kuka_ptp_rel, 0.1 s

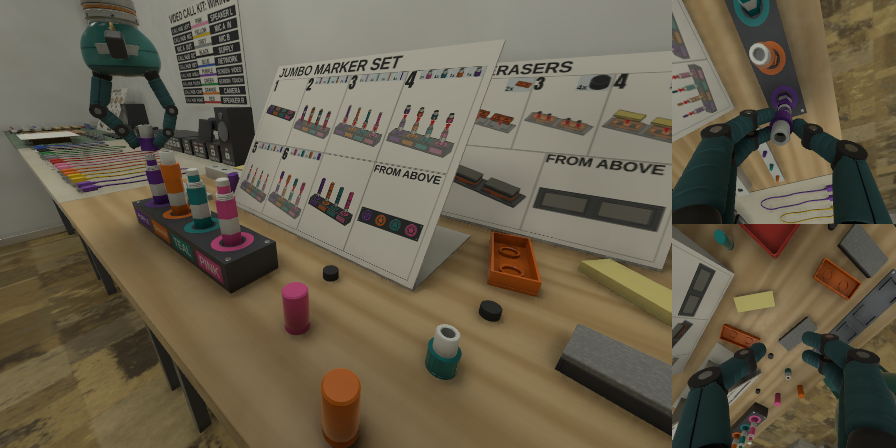R joints 129 51 -90 89 -66 87 23, 504 -74 242, 0 0 -100, -76 -65 0, 39, tips 0 -29 145, 12 28 146, -12 28 146. L joints 106 124 -99 102 -75 79 157, 327 582 148, 0 0 -100, -93 37 0, 16, tips 0 16 145, 12 -17 146, -12 -17 146. Torso joints 435. Base. Head 40 25. Camera 174 59 205, 70 58 -42, 64 -77 0

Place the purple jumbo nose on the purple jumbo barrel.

R: GRIP(39.4)
L: PTP_REL {A1 -0.06, A2 0.30, A3 -0.15, A4 -0.01, A5 0.20, A6 -0.26, A7 -0.39}
L: GRIP(1.4)
